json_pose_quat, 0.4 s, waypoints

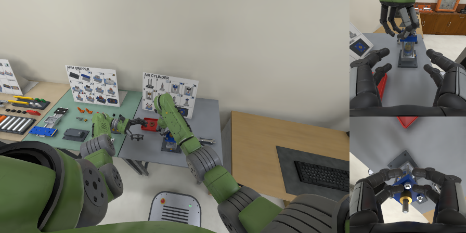R 493 119 148, 0 0 -100, 81 -59 0, 15, tips 18 -16 130, 18 16 130, -18 16 130, -18 -16 131. L 461 259 160, 0 -97 -26, -100 0 0, 72, tips 18 44 147, 18 -44 147, -18 -43 147, -18 44 146. Base. Camera 107 14 843, 58 8 -81, 14 -99 0
{"right": {"position": [0.493, 0.119, 0.148], "rotation": [0.000, 0.892, 0.453, -0.001], "gripper": 0.015, "thumb": [0.018, -0.016, 0.130], "index": [0.018, 0.016, 0.130], "middle": [-0.018, 0.016, 0.130], "ring": [-0.018, -0.016, 0.131]}, "left": {"position": [0.461, 0.259, 0.160], "rotation": [0.431, 0.560, -0.560, 0.431], "gripper": 0.072, "thumb": [0.018, 0.044, 0.147], "index": [0.018, -0.044, 0.147], "middle": [-0.018, -0.043, 0.147], "ring": [-0.018, 0.044, 0.146]}, "base": [0.000, 0.000, 0.000]}

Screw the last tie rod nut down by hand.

{"right": {"position": [0.491, 0.121, 0.149], "rotation": [0.001, 0.849, 0.529, -0.002], "middle": [-0.018, 0.016, 0.131], "ring": [-0.018, -0.017, 0.131]}, "left": {"position": [0.461, 0.259, 0.159], "rotation": [0.428, 0.562, -0.562, 0.430], "gripper": 0.073, "middle": [-0.018, -0.044, 0.147], "ring": [-0.018, 0.044, 0.147]}}
